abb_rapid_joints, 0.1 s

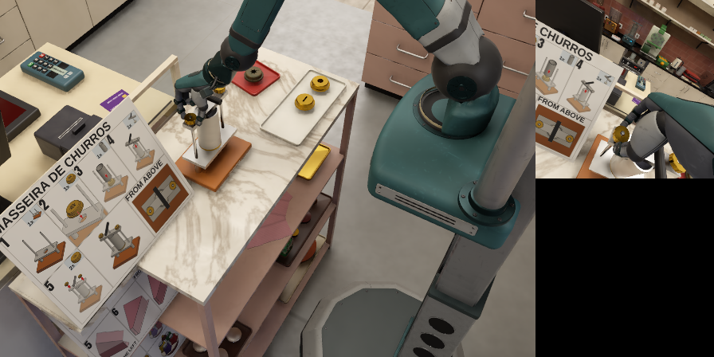R joints -10 42 116 -14 22, 589 125 213, -1 23 -97, 99 -13 -4, 15, tips 9 26 124, 15 66 125, 6 45 63. Torso joints 938. Base. Camera -27 812 1135, 32 -53 -78, -86 -51 0
MoveAbsJ [-10.4,41.6,115.9,-14.4,22.3], vmax, fine, tool0;
g_MoveTo 14.6;
Set_thumb [9.0,26.2,123.7];
Set_index [15.3,66.3,125.4];
Set_middle [6.4,45.3,62.5];
Set_torso [937.6];
Set_base [0.0,0.0,0.0];

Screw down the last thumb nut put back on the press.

MoveAbsJ [-10.3,41.6,115.9,-14.3,22.4], vmax, fine, tool0;
g_MoveTo 25.1;
Set_thumb [12.1,17.6,123.7];
Set_index [15.3,74.3,124.9];
Set_middle [6.4,44.8,66.0];
Set_base [0.1,0.0,0.0];
